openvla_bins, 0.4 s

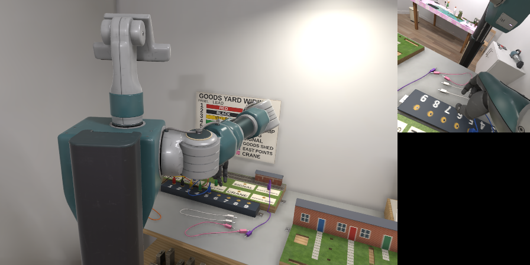R 96 195 1224, 15 97 16, -47 22 -86, 13, tips 15 27 125, 15 67 125, 7 43 74, -9 40 66, -21 39 60. Camera 675, 2 -95 -30

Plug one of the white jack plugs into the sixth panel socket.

122 155 105 104 122 52 36 128 128 128 128 128 128 128 128 128 128 128 128 128 128 128
